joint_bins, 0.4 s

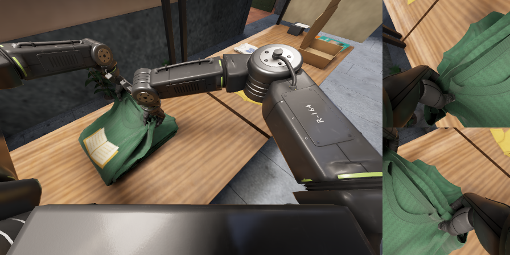R joints 97 -2 -100 90 86 -72 135, 422 176 971, -31 51 -80, 71 -44 -55, 2, tips 13 32 105, 17 46 106, 3 46 105, -11 40 103, -23 41 92. L joints 111 46 -126 80 105 -65 -16, 558 318 971, -32 40 -86, -65 57 50, 2, tips 16 -32 105, 18 -47 106, 4 -46 105, -11 -42 103, -23 -42 92. Torso joints 725. Base. Head 0 56. Camera 125 2 1383, 56 0 -83, 0 -100 0

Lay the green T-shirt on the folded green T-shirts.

116 137 122 120 130 141 112 0 128 128 128 128 128 128 128 128 128 128 128 128 128 128 128 110 104 128 99 132 123 124 0 128 128 128 128 128 128 128 128 128 128 128 128 128 128 128 132 128 128 128 128 128
